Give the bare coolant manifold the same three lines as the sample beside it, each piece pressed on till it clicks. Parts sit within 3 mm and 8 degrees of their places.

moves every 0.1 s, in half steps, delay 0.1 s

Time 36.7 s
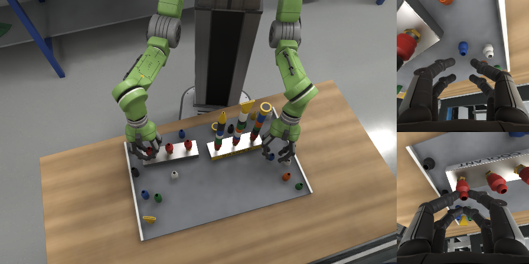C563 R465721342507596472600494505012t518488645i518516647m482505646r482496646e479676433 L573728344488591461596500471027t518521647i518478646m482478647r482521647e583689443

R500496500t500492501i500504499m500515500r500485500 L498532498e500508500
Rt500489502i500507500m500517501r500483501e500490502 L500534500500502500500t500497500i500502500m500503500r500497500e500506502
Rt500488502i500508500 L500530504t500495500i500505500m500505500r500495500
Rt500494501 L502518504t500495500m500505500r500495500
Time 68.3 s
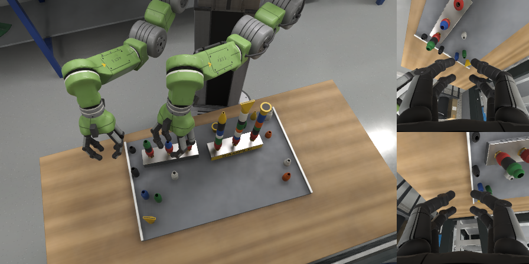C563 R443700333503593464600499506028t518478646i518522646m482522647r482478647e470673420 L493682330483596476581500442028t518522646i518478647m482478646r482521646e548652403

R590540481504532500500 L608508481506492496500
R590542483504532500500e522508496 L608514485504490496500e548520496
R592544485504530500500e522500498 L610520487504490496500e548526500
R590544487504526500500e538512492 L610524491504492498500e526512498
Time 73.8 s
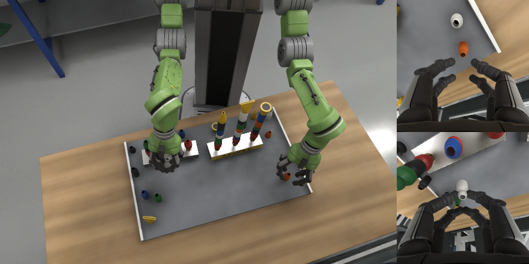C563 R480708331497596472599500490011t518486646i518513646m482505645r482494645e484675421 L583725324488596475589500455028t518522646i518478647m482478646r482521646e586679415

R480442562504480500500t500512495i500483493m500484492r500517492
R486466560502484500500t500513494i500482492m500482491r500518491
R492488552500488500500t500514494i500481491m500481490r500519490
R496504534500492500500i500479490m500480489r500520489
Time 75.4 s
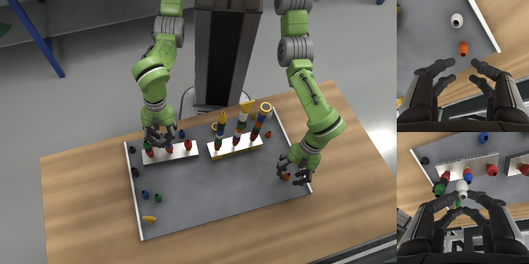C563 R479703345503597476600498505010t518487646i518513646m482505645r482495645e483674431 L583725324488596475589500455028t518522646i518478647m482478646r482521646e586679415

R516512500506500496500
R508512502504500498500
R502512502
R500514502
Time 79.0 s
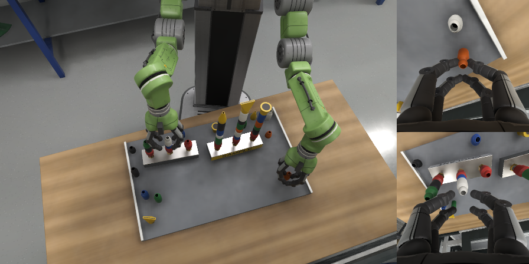C563 R481704344506597478600495505028t518478646i518522646m482522646r482479646e483674429 L582732324487596476589500454011t518514646i518486646m482495645r482505646e586682416

R454470492500488500500 L458430496498504500500i500525488
R434474486500482502500 L438428494t500483492i500526487m500525486r500475486
R416484481500476502500 L424432492500506500500t500482492i500527486m500526485r500474485
R406496477500472502500 L416436493500506502500t500481491i500528485m500527484r500473484
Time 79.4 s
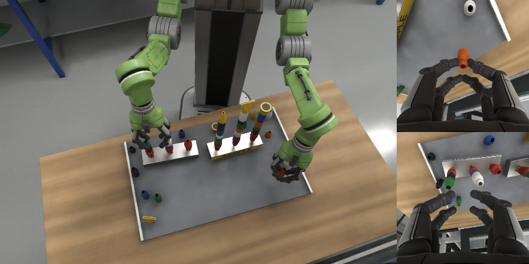C563 R468698341508598480598496518028t518478646i518522646m482522646r482479646e478668423 L570716323487596475587499451011t518514646i518487646m482495646r482505646e582676413

R404512473498470502500 L412442493500506502500t501480490i500529484m500528482r500472482
R406524471496470502500 L410448495500506502500i500530483m500529481r500471481
R410532469496472502500 L408452497498506502500t500479489i500532482m500530480r500470480
R414534467494474504500 L406454499t500478488i500533481m500531479r500469479
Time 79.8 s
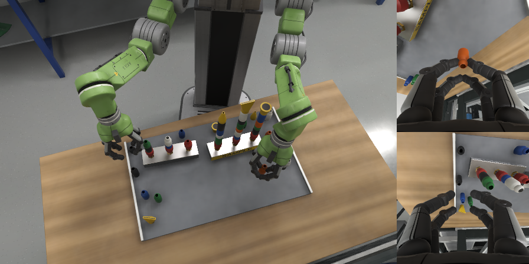C563 R450702336511597481593497537028t518478646i518522646m482522646r482479646e470665417 L553706321485596475586500448011t519513646i518487646m482495645r482505646e577671410

R420532464494478502500 L404456501500504502500t500477488i500534480m500532478r500468478
R426526464492482500500 L404458503500506502500i500535479r500467477
R438518468492488500500 L406462503t500476488i500536478m500534477
R452512474492492500500 L404466505500504500500t500476487i500537477m500535475r500466475
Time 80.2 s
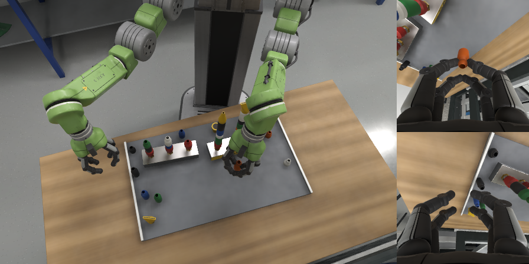C563 R431709327515597479585498552028t518478646i518522646m482522646r482479647e458661407 L529696321484595475584500445010t518513645i518486646m482495645r482504645e566663404

R468508482494496502500 L404468509t500475486i500538475m500535474r500465474
R484506490496498502500 L404468511498504502500t500474486i500539474m500536473r500464473
R496504498 L404470513t500474485i500540473m500537472r500463472
L402474517500502502500t500473485i500541472m500538471r500462471
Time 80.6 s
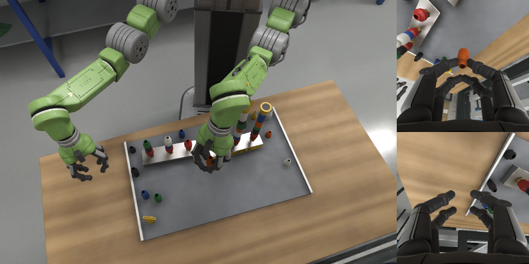C563 R426710324515596477584499554028t518478646i518522646m482522646r482479647e454659405 L507690323483595475582499443010t518512645i518486646m482495645r482504645e555656401

R504498502 L402476519500502500500t501472484i500542471m500539470r500461470
L402480523500504500500i500542470m500539469r500461469
L402486529t501471483i500543469m500540468r500460468
L406494535500502500500t500471482i500544467m500541466r500459466
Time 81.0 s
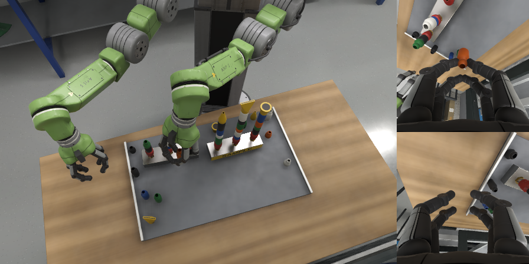C563 R426710324515596477584500554028t518478646i518522646m482522646r482479647e455660405 L488686326484596476581499442010t519512645i518486646m482495645r482504645e545650400

L410502543502502500500
L420512548502504500500t500470481i500546465m500542464r500458464
L442524546t500469481i500547464m500543463r500457463
L464530540500502502500i500547462m500543462r500456461
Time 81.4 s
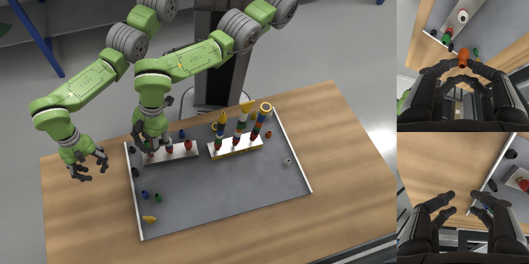C563 R426710324515596477584500554028t518478646i518522646m482522646r482479647e455660405 L469688335484596478580499440009t518512645i518486646m482495645r482504645e534645402

L484528526500502502500t500468480i500548461m500544461
L496520514i500549460m500545460r500455460
L502510506t501467478i500549458m500545458r500455458
Li500550457m500546457r500454457
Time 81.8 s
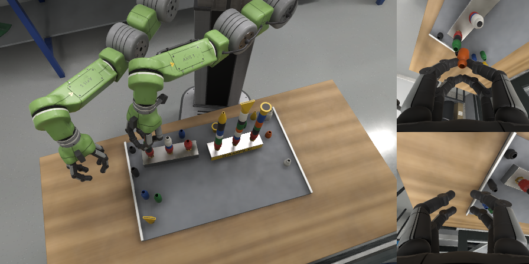C563 R426710324515596477584500554028t518478646i518522646m482522646r482479647e455660405 L466694340484596478580500440009t518512645i518486646m482495645r482504645e533648405

hold
hold
hold
hold
hold
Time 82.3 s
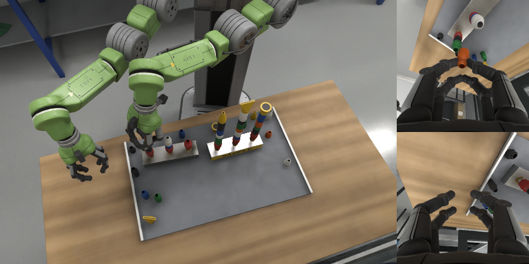C563 R426710324515596477584500554028t518478646i518522646m482522646r482479647e455660405 L465694340483596478580500440009t519511644i518486646m482495645r482504645e533648405

R506498502 L506498502
hold
Lt499467479i500551456
R502496504 L504498502
hold
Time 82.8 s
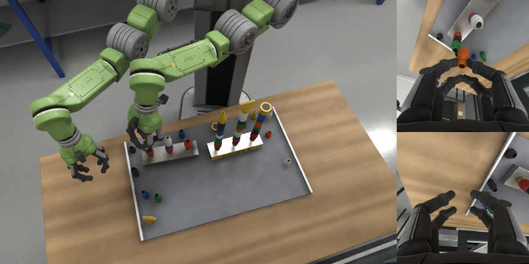C563 R426710324515596477584500554028t518478646i518522646m482522646r482479647e455660405 L466694340483596478580500440009t518511645i518486646m482495645r482504645e533648405

L502498504
L494502508504500506500
L486506512506500510500
L488510512506500510500
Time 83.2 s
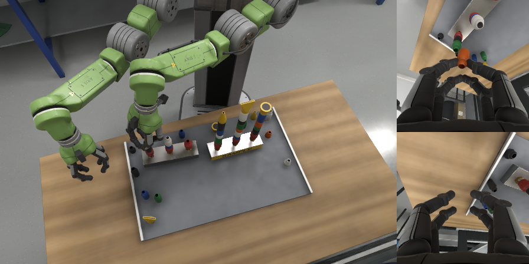C563 R426710324515596477584500554028t518478646i518522646m482522646r482479647e455660406 L465694341481596480580503440009t517511645i518486646m482495645r482504645e533649405

L490510510504500508500
L496510506
L500510504
L504514504
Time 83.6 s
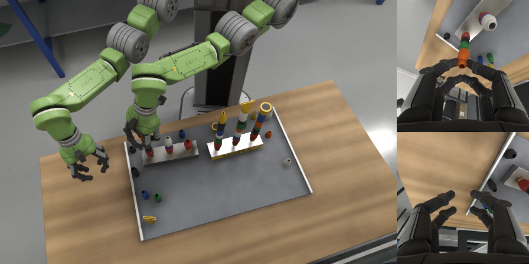C563 R426710324515596477584500554028t518478646i518522646m482522646r482479647e455660405 L462697342477596482579508440009t517511645i518486646m482495645r482504645e533650405

L504518504
L506520502t501468480i500551455
L506520502
L506526504
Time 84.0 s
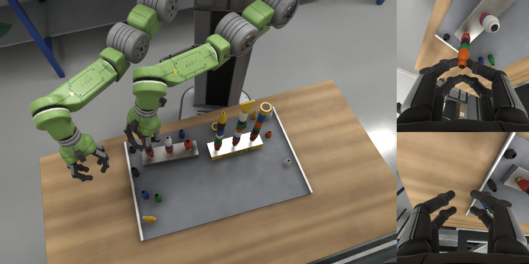C563 R426710324515596477584500554028t518478646i518522646m482522646r482479647e455660405 L462699342476595482579508440009t517511644i518486646m482495645r482504645e534651405

L506530502
L506530502t501466477i500550459
hold
hold
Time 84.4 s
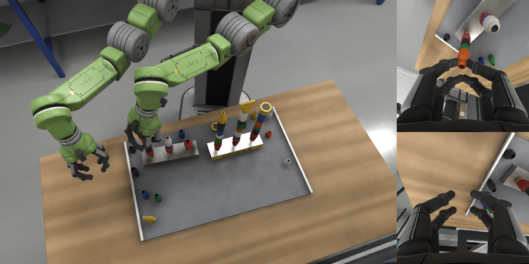C563 R426710324515596477584500554028t518478646i518522646m482522646r482479647e455660405 L463699342476595482579509440009t518511644i518486646m482495645r482504645e534651405

hold
L506512502t501474484i500542472m500538470r500462470
L504500502t500490496i500517494m500515493r500485493
L502498502t500501500i500500501m500500501r500500501
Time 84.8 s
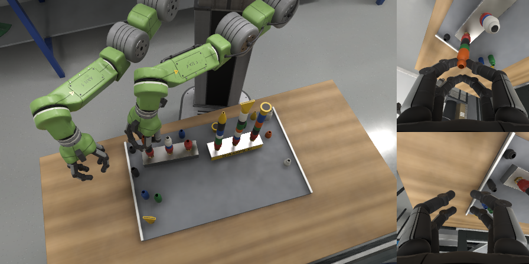C563 R426710324515596477584500554028t518478646i518522646m482522646r482479647e455660405 L463699342476596483579509440009t518511644i518486646m482495645r482504645e534651405

Lt500501500i500499500m500499500r500501500
Lt500501499i500498499m500499499r500501499
Lt500501500i500498500m500499499r500501499
L504498504t500506500i500495499m500494499r500506499
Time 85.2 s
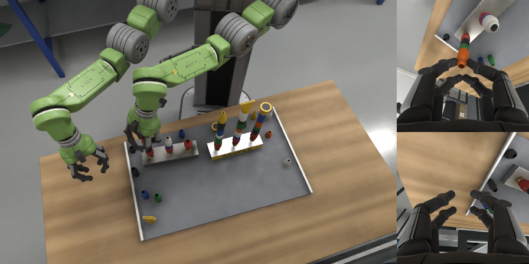C563 R426710324515596477584500554028t518478646i518522646m482522646r482479647e455660405 L463699342477596482579508440014t518514644i518483646m482493646r482507646e534651405

Lt500511501i500492500m500487500r500514500
Lt501511502m500487501r500513501
Lt501505502i500498501r500510501
L502494502t500499501
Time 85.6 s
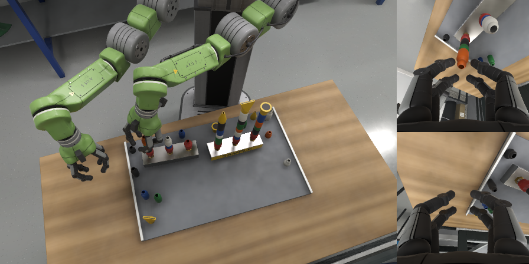C563 R426710324515596477584500554028t518478646i518522646m482522646r482479647e455660405 L463699342477596482579508440030t518523645i518477646m482483646r482517646e534651405

L502488502i500502500
L502480504t500498500m500499500
L504470504
R502498502 L506452500
